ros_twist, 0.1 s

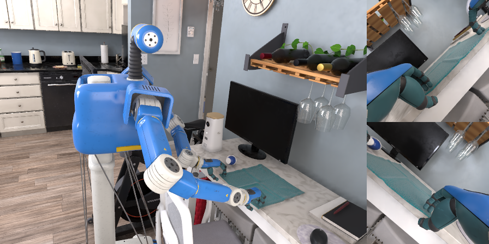R 515 -419 921, 42 16 -89, 88 18 44, 26, tips 15 28 124, 21 67 126, 4 69 126. L 465 -166 919, 51 -1 -86, -86 2 -51, 26, tips 15 -27 125, 21 -67 125, 4 -68 125. Base. Camera -120 -1244 1654, 30 89 -35, 95 -30 6

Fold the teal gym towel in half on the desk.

right_twist: {linear: {x: 0.000, y: 0.000, z: 0.000}, angular: {x: 0.00, y: 0.00, z: 0.00}}
right_gripper: {position: 0.016}
right_thumb: {thumb_x: 0.000, thumb_y: 0.000, thumb_z: 0.000}
right_index: {index_x: 0.000, index_y: -0.010, index_z: 0.000}
right_middle: {middle_x: 0.000, middle_y: 0.000, middle_z: 0.000}
left_twist: {linear: {x: -0.001, y: -0.006, z: 0.003}, angular: {x: 0.00, y: 0.00, z: 0.00}}
left_gripper: {position: 0.017}
left_thumb: {thumb_x: 0.001, thumb_y: -0.013, thumb_z: 0.000}
left_index: {index_x: 0.000, index_y: 0.010, index_z: 0.000}
left_middle: {middle_x: 0.000, middle_y: 0.000, middle_z: 0.000}
cmd_vel: {linear: {x: 0.000, y: 0.000}, angular: {z: 0.00}}
